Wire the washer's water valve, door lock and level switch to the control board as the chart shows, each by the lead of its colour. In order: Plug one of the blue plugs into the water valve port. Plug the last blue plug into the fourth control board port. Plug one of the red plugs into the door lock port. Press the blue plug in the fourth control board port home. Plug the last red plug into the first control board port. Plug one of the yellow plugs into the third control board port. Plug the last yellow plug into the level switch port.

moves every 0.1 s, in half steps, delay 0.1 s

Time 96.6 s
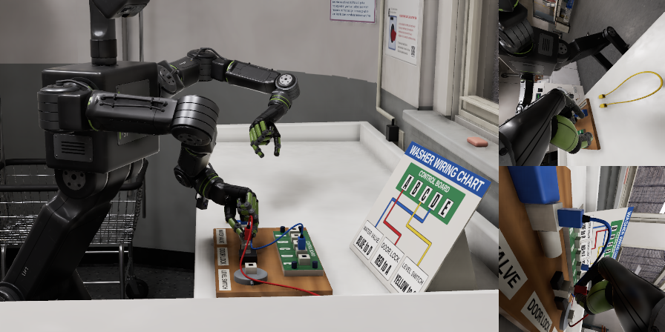C513 R498638684518559421598488514001t511536623i516558626m507545563r490543555l478542551e470568656 L512613794523582448592500540018t515476625i515430626m507457574r490460566l478461559e460558857

R497500497 L502494491498500500500
R495496497 L516490478494502501500
R495494497 L526484460489502504500
R498490498 L532478438481502508500
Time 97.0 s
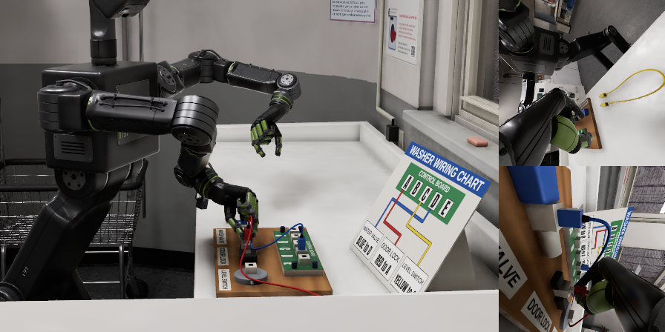C513 R497638684518559421598488514001t512536623i516559626m507545563r490543555l478542551e470568656 L513612792522581446592501539018t515476625i515430626m507457574r490460566l478461559e462561857

R498490498 L531474424475504509500
Rt507535483i508461478 L529478414471504508500
Rt507527489i506468485m500500499 L524484409470504511500
Rt507520493i504476490l500500499 L517486408468506511500
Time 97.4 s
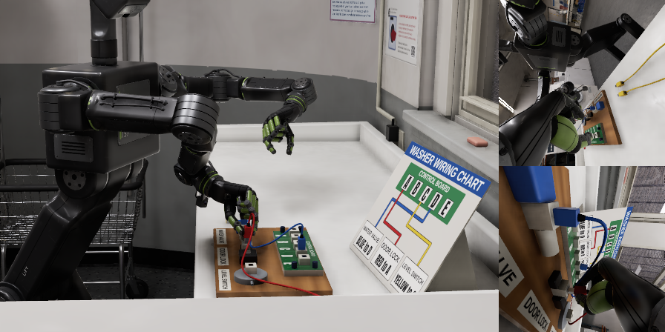C513 R497637684518559421598489514000t510536623i516558626m507545563r490543555l478542551e469567656 L521608776515572432593513535018t515476625i515430626m507457574r490460566l478461559e473576851

Rt508518494i503479491 L512486410468506511500
Ri503480492 L507486409470504511500
Rt507519494i500479491l500500501 L503486407470504511500
L499486406470504511500
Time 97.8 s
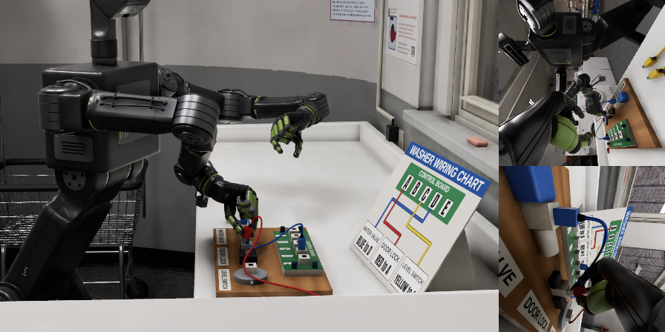C513 R497637684518559421598489514000t509536623i523555626m507545562r490543555l478542550e469567656 L524605756506555417592529526018t515476625i515430626m507457574r490460566l478461559e483590840

L497490407471504508500
Ri493484493m500500501 L493494408473504508500e518566429
L491496408473504510500e512572420
L490498406475502509500
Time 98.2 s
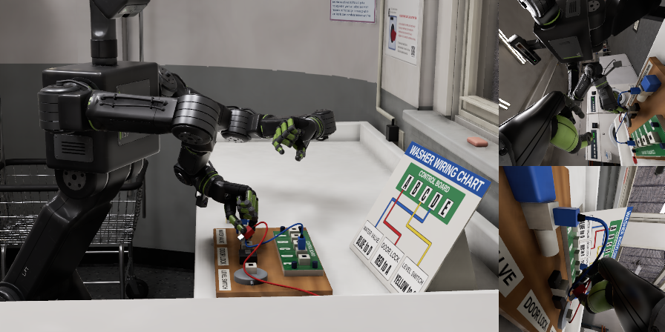C513 R497637684518559421598489514000t506540622i527552625m507545562r490543555l478542551e469567656 L524602736500536407590540516018t515476625i515430626m507457574r490460566l478461559e489602826

L492498406477502507500e508556412
L491498408479502507500
L489498408481502508500
L488500406483502506500
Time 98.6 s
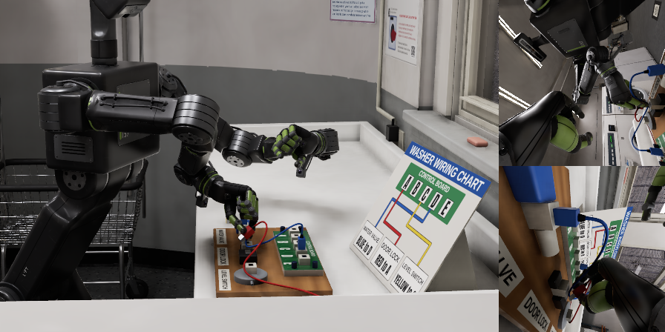C513 R497637684518559421598489514000t506539622i526552626m507545563r490543555l478542551e470567656 L522601716496520402588548506018t515476625i515430626m507457574r490460566l478461559e491614807

L486504405485502505500
L482502408487502505500
L481498408490500502500e503504428
L476500407
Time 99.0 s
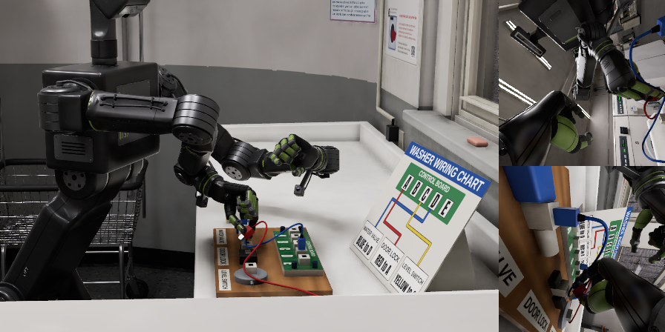C513 R497637684518559421598489514000t506539622i526552626m507545563r490543555l478542551e470567656 L520602695493508401585552498018t515476625i515430626m507457574r490460566l478461559e491619790

L474502407500500500500
L476502407
L480500416e503486436
L485500440
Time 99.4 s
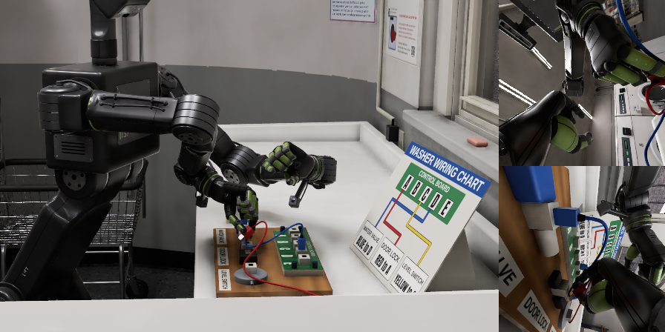C513 R497637684518559421598489514000t506539622i526552626m507545563r490543555l478542551e470567656 L516602675493506400585553497018t515476625i515430626m507457574r490460566l478461559e492619774

L491498469
L494498489
hold
hold
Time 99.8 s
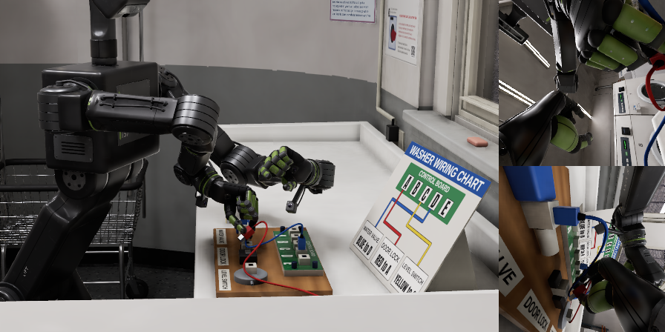C513 R497637684518559421598489514000t506539622i526552626m507545563r490543555l478542551e470567656 L514602666493506400585552497018t515476625i515430626m507457574r490460566l478461559e492617768

hold
hold
R498492500
R496486501
R492482500
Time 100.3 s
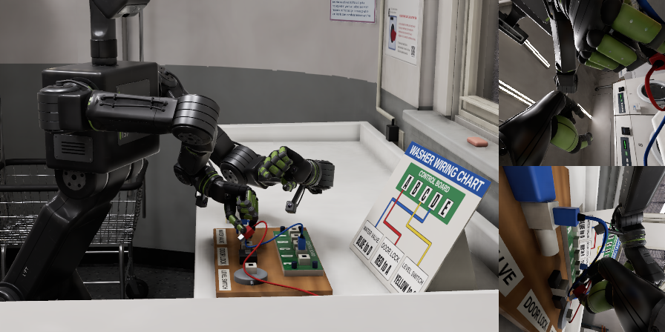C513 R497636684518559421598489514000t506539622i526552626m507545563r490543555l478542551e470567656 L514603666493506400585552497018t515476625i515430626m507457574r490460566l478461559e492617768

R487482499
R484484499
R482486500
R479490498
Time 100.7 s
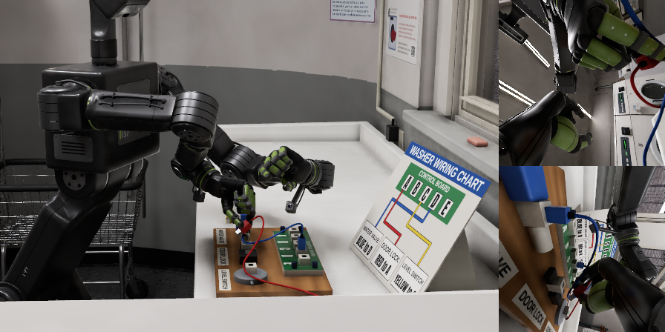C513 R495633684518559421598489514000t506539622i526552626m507545563r490543555l478542551e469565655 L514602666493506400585552497018t515476625i515430626m507457574r490460566l478461559e492617768

R479494498
R481496498e500496502
R487496499
R494496501
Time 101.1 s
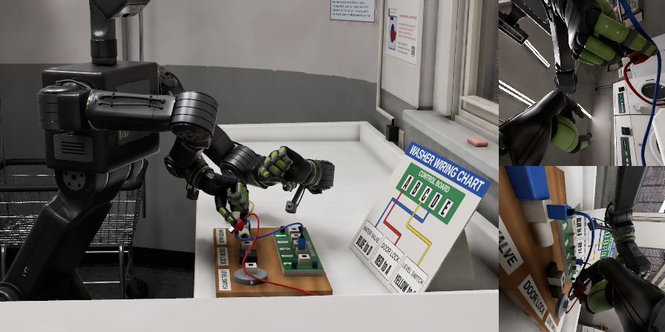C513 R491632683518559421598489514000t506539622i526552626m507545563r490543555l478542551e469565655 L514602666493506400585552497018t515476625i515430626m507457574r490460566l478461559e492617768

hold
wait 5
R498498502
hold
hold
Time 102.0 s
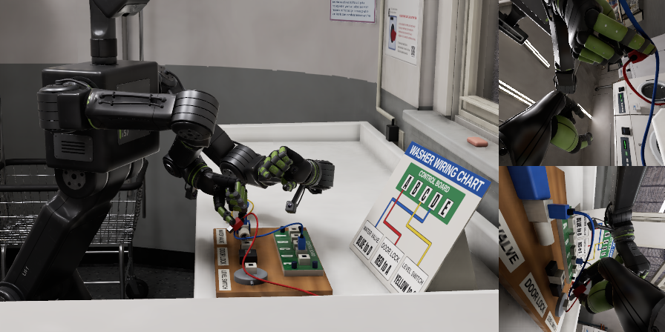C513 R491631684518559421598489514000t506539622i526552626m507545563r490543555l478542551e469565655 L514602666493506400585552497018t515476625i515430626m507457574r490460566l478461559e492617768

hold
Rt510511497i492487495
Rt510509498i492490496
Rt510507499i494489496
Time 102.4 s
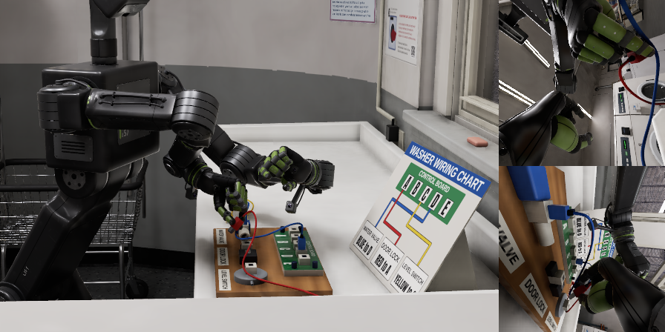C513 R491632684518559421598489514000t506538623i520556627m507545563r490543555l478542551e469565655 L514602666493506400585552497018t515476625i515430626m507457574r490460566l478461559e492617768

Rt509509499i500487496r500500501
Rt507510498i501489496m500500501l501499501
Rt505510498i502489497m500499502r500499502
Ri501490497r500499502l501499502
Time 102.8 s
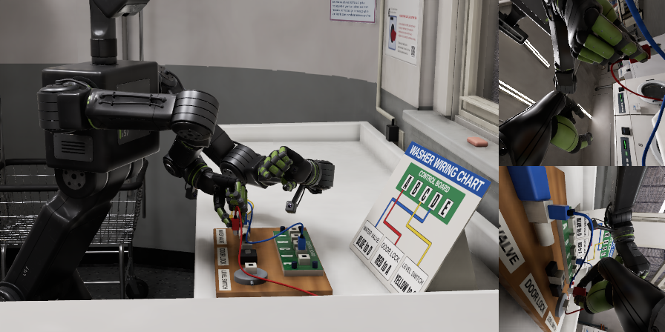C513 R491632684518559421598489514003t512532625i516557627m507545563r490543556l478542551e469565655 L514602666493506400585552497018t515476625i515430626m507457574r490460566l478461559e492617768

Rt503510498i501490497m500499502r500499502
Rm500500502
Ri501491497m500500502r500499502l501500501
Rt502510497m500500502l501499501
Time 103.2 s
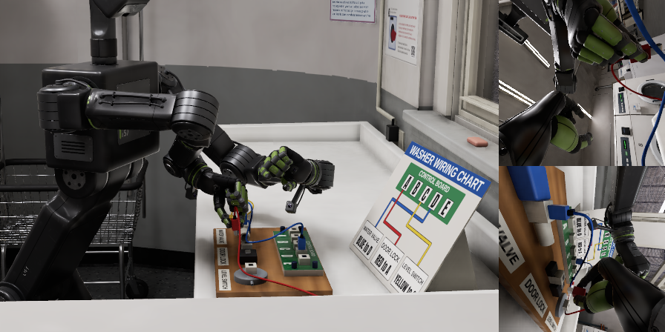C513 R491631684518559421598489514003t512532626i516557627m507544566r490542558l478541553e469565655 L514603666493506400585552497018t515476625i515430626m507457574r490460566l478461559e492617768

hold
Rl500500501
hold
hold
hold
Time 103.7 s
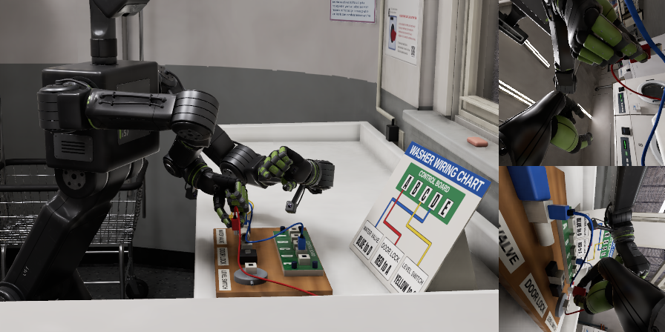C513 R491631684518559421598489514003t512532625i516557627m507544567r490541560l479540554e469565655 L514602666493506400585552497018t515476625i515430626m507457574r490460566l478461559e492617768

hold
R484504499506500501500t502512497i502488496e499500496
R471510500513500501500t502513497m500500499r500501499l500500499 Le502500500
R473518500512502499500i502487496m500500498r500501498l500501498e498510490
R483524497510504500500i502488496m500500497
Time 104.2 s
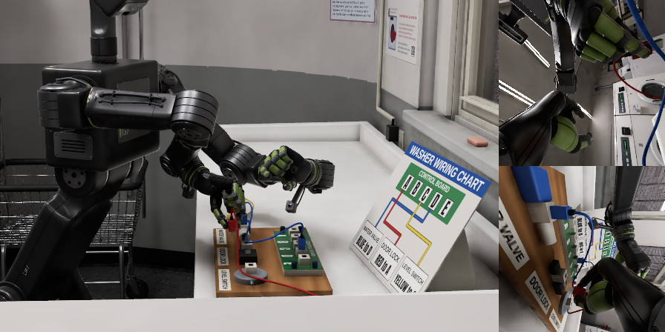C513 R488633684518562424598488514003t512532625i516557627m507544567r490541560l478540554e469565654 L514602666493506400585552497018t515476625i515430626m507457574r490460566l478461559e492616768

R496522501504504501500r500501498l500501498
R504522501502504502500
R513512501500504500500
R518502500
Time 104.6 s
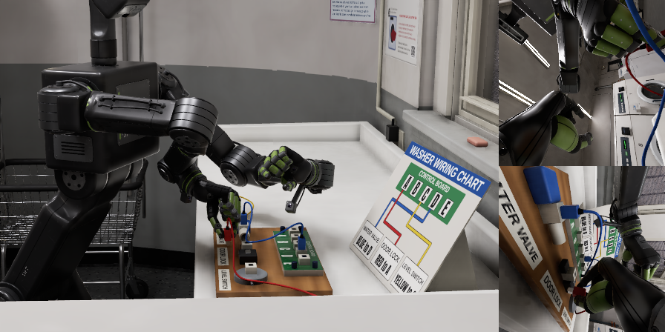C513 R487638684515566427599488510003t512532625i516557627m507544564r490543557l478542552e469569654 L514602666493506400585552497018t515476625i515430626m507457574r490460566l478461559e492617768

R519494502498500502500
R519488502497498503500
R513486501495498503500
R511484502495500503500
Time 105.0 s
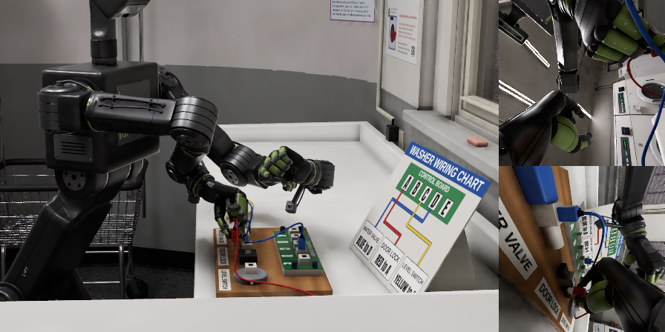C513 R491638684514565425599490510003t512532625i516557627m507544564r490543557l478542552e469567654 L514602666493506400585552497018t515476625i515430626m507457574r490460566l478461559e492617768

R515488503
R519494502t504513496m500501499
R518500500
R516500501
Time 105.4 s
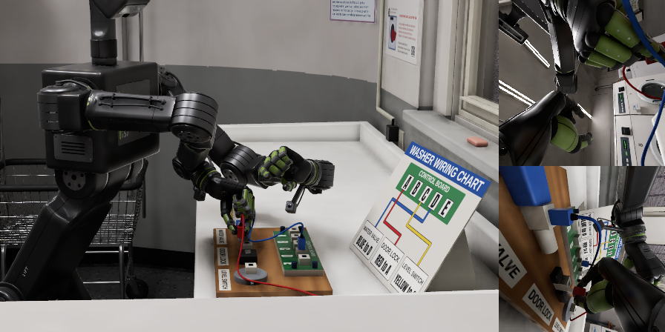C513 R495636684513563424599492510003t512532625i516557627m507544564r490543557l478542552e469566655 L514602666493506400585552497018t515476625i515430626m507457574r490460566l478461559e492617768

R511498502
R506498501e500494502
R502498500
hold
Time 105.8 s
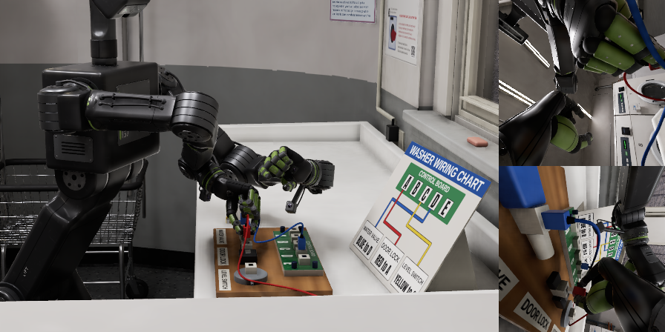C513 R498636684513563424599492510004t512532625i516557627m507545564r490543557l478542552e469565655 L514603666493506400585552497018t515476625i515430626m507457574r490460566l478461559e492617768

hold
L498498500
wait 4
R496500501
hold
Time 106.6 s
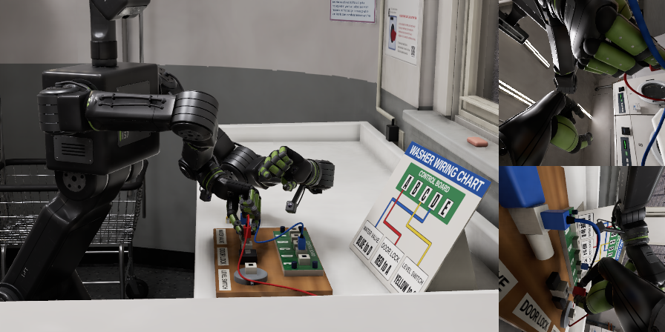C513 R498636684513564424599492510004t512532625i516557627m507545564r490543557l478542552e469565655 L514602666493506400585552497018t515476625i515430626m507457574r490460566l478461559e492618768

R498502500
R498502500
R497502503498500500500
R497502503496500501500
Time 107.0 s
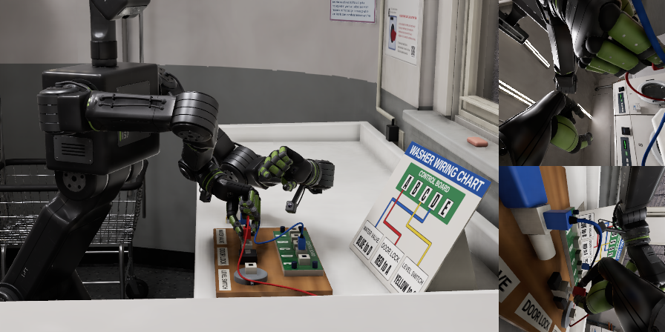C513 R498637684513564424599492510004t512532625i516557627m507545564r490543557l478542552e469565655 L514602666493506400585552497018t515476625i515430626m507457574r490460566l478461559e492618768

R498504500494500499500
R498504502494500499500
R498504502496500499500t504515496i503486495r500500499
R496502501498500500500t504516496i503484495
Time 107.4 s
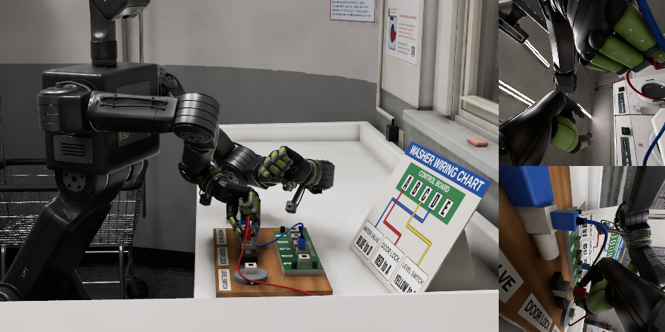C513 R498638685513560421599492510003t512533625i516557627m507545564r490543557l478542552e470566657 L514602666493506400585552497018t515476625i515430626m507457574r490460566l478461559e492618768

Rt505518495i503482494
Rt504519494i502480492m500500499l500500499
Rt505520493i503478491
R498500500t505521493i504477491
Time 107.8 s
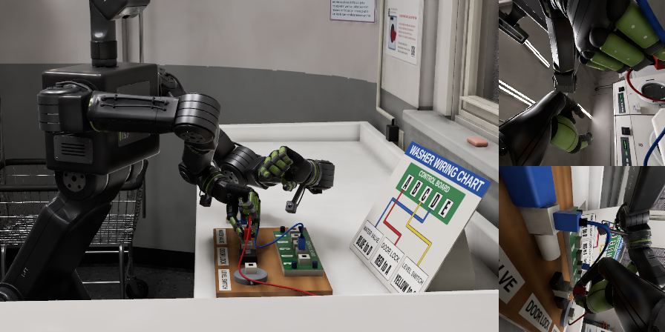C513 R498638685513560421599492510002t512534625i516558627m507545563r490543556l478542551e470567658 L514602667493506400585552497018t515476625i515430626m507457574r490460566l478461559e492618768

hold
R496500501t506526490i506472488
R496502501500500498500t506529489i506470486
R496504499e497520495
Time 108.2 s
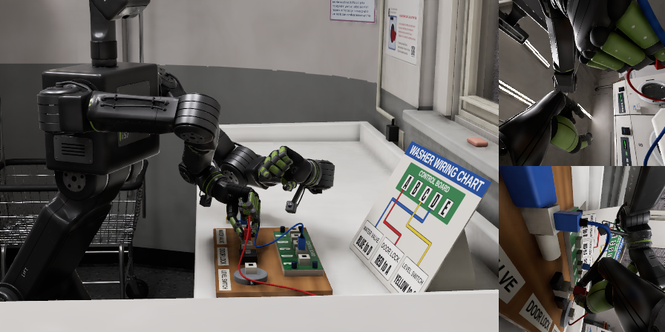C513 R498638685513560421599492510002t512534625i516557627m507545563r490543556l478542551e470567658 L514602666493506400585552497018t515476625i515430626m507457574r490460566l478461559e492618768

R494506499500500498500i506469486
R494506499502500498500e496520491
R494508499502500498500
R494508499500500498500
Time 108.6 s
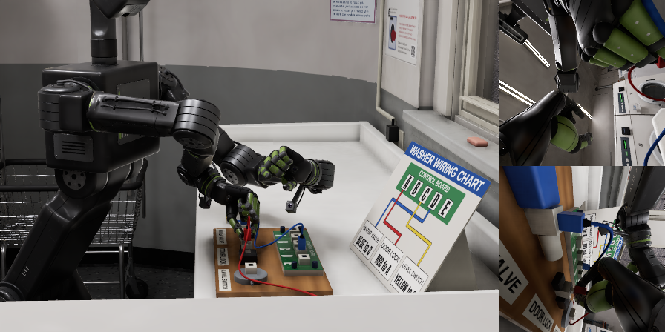C513 R497639685514559421599490510001t511535625i516558627m507545563r490543556l478542551e470570657 L514603666493506400585552497018t515476625i515430626m507457574r490460566l478461559e492617768

hold
hold
R496502499
R496500499t507521492i505474489m500500502r500500501l501499501
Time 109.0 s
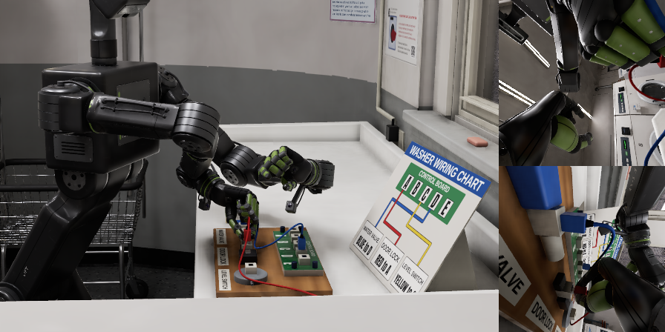C513 R497639685515559421599489510001t510536624i515559627m507545563r490543556l478542551e470571657 L514602667493506400585552497018t515476625i515430626m507457574r490460566l478461559e492617768

Rt505506497i501492496m499499505r500497503l501497503
R496498499t505492500i500507499m499499507r500498506l501498507
R496498499t504489500i499511498m500499508l500499504
R498498498502500500500t504489500i500511498r500500503l500500502
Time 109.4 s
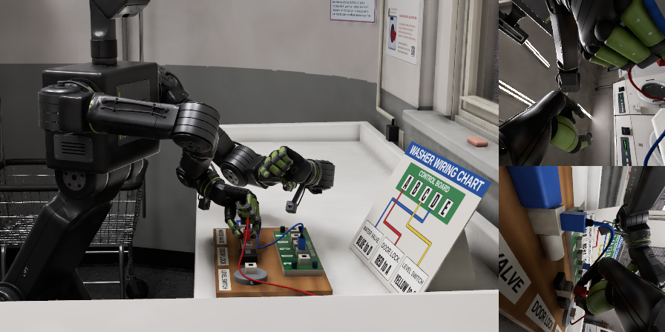C513 R497639685515559421599489510006t514532624i515562626m506544569r490540561l479539556e470571657 L514602666493506400585552497018t515476625i515430626m507457574r490460566l478461559e492617768

R500496498506500501500t501494500i500506499m500499504r500500502l500500502
R500494498511500502500t500499500i500501500m500500502r500500502
R499494496517500505500r500500502
R499492494522500506500r500500502l500500502
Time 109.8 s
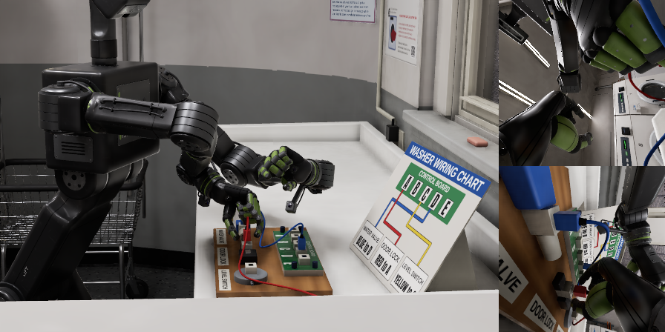C513 R497639685514564424599490510017t516524624i515570625m507543574r490540564l479539558e469570655 L514602667493506400585552497018t515476625i515430626m507457574r490460566l478461559e492617768

R499492494524500507500r500500502
R499492496524500507500
R499492496524500507500
R499492494526502507500
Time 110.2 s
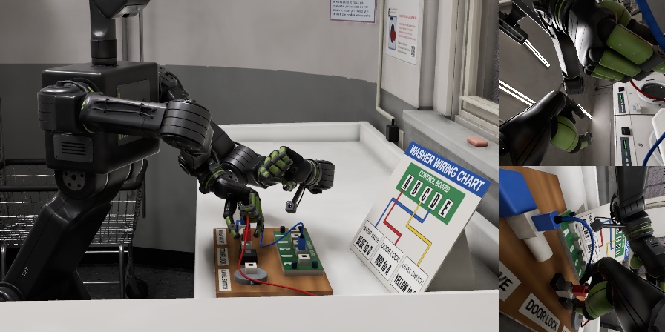C513 R497638684510577437599494508017t515524624i515569625m507544574r490540566l478539560e465568645 L514602666493506400585552497018t515476625i515430626m507457574r490460566l478461559e492617768

R499492494526502505500
R501492494524500505500e475488458
R501492494524500507500
R501492496524500507500
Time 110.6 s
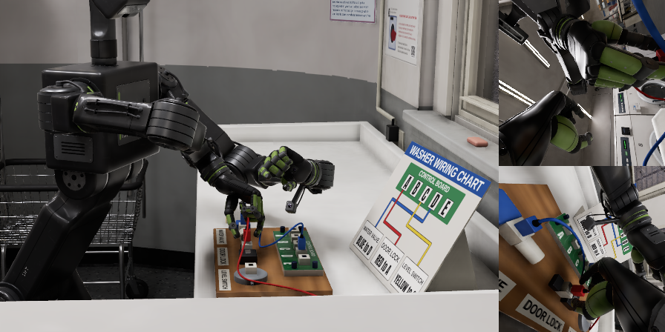C513 R497637684506587451600497507017t515524624i515569625m507544574r490540566l478539560e460566636 L514602666493506400585552497018t515476625i515430626m507457574r490460566l478461559e492617768

R500494498519500504500
R500494498511500502500m499500500
R500496500504500501500
hold
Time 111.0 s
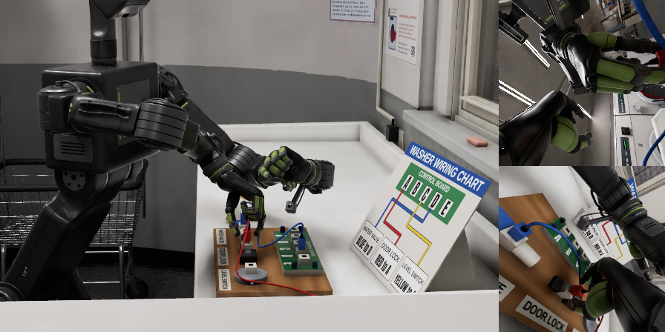C513 R498637683503592462600500507017t515524624i515569625m506543574r490540566l478539560e455566630 L514602666493506400585552497018t515476625i515430626m507457574r490460566l478461559e492617768

hold
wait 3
Rm500500501
Rt500504500i500497500
R498500500
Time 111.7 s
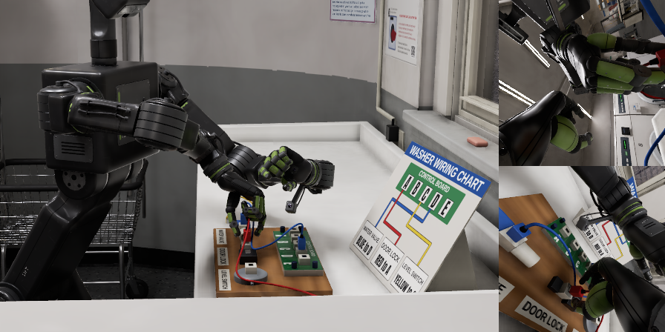C513 R498637683503593462600500507017t515524624i515569625m506543574r490540566l478539560e455566629 L514602666493506400585552497018t515476625i515430626m507457574r490460566l478461559e492617768

Rt500504500i500497500
R500500500t500504500i500497500m500501500
Rt499504500i499497500
Ri499497500
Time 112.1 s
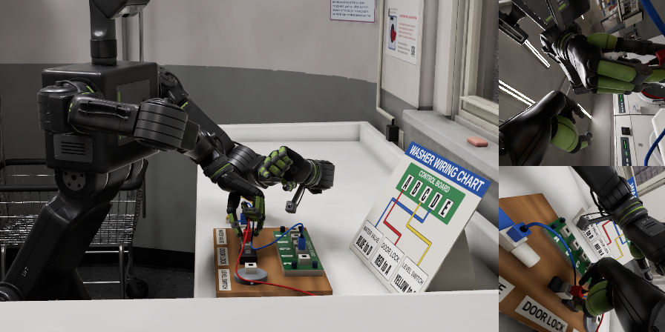C513 R498637683503593462600500507010t516529624i516566625m506543574r490540566l478539560e455566629 L514602666493506400585552497018t515476625i515430626m507457574r490460566l478461559e492617768

Rt500501500i500496500
Rt500499500i501496500
Ri501496500
Rt500499500i500496500
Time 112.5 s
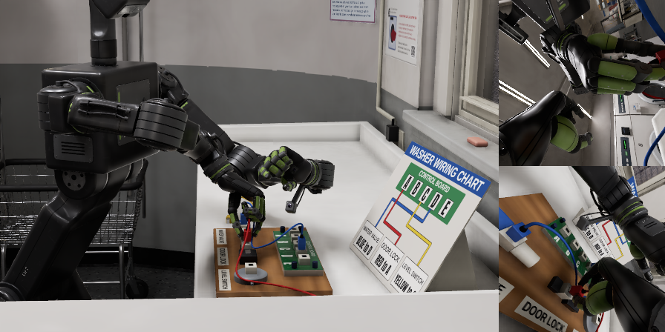C513 R498637683503593462600500507007t515531624i516562625m506544574r490540566l478539560e455566629 L514602666493506400585552497018t515476625i515430626m507457574r490460566l478461559e492617768

Ri500496500
Rt500502500i500499500
Rt501516496i502487495m500499498r500500498l501500499
Rt503528490i505475489m500500497r500500497l501500497
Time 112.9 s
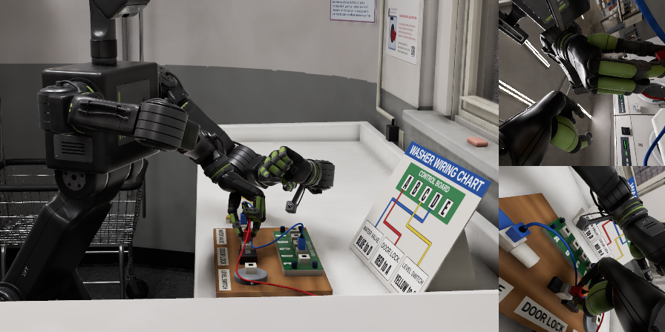C513 R498637683503593462600500507007t515530624i516559626m506544574r490540566l478539560e455566629 L514602666493506400585552497018t515476625i515430626m507457574r490460566l478461559e492617768

Rt504534485i506469484m500500497r500500497
Rm500500497r500500497l501500497
Ri506469484m500500497r500500497
Rt504533485m500500497r500500497l500500498
